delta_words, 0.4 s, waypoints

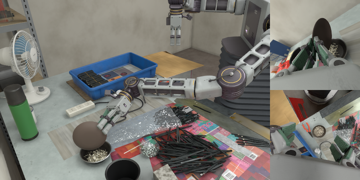R 197 404 1211, 0 100 0, -15 0 -99, 112. L -160 565 705, -53 32 -78, -67 40 62, 6. Camera 1416, -3 50 87, 100 6 0

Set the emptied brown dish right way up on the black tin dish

R right 0 tipaway 0 L right 6 down 4 near 1 tipaway 14 ccw 7 tipleft 9 close 6
